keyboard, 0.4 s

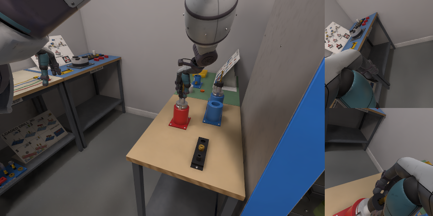R 112 348 749, -2 100 -1, -27 0 96, 32, tips 20 30 153, 34 82 154, 9 83 154. L -514 266 716, 0 100 0, 20 0 -98, 119, tips 21 13 152, 30 -130 154, 6 -130 154. Base. Camera 538, 1 51 86, 100 -2 0

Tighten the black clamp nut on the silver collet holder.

R> d1 s1 k1 e46 x15
